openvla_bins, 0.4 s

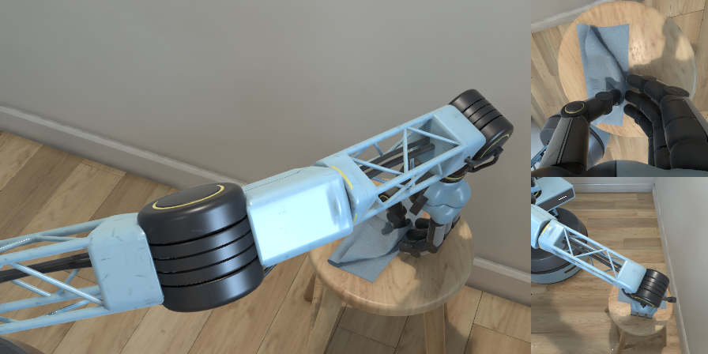R 239 83 1265, -19 55 81, 79 58 -20, 5, tips 0 -10 173, 30 19 177, 0 18 177, -30 19 177. Camera 1480, -3 -68 -73

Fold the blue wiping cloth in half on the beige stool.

132 133 130 123 132 124 0 128 134 126 128 124 127 128 124 127 128 124 127
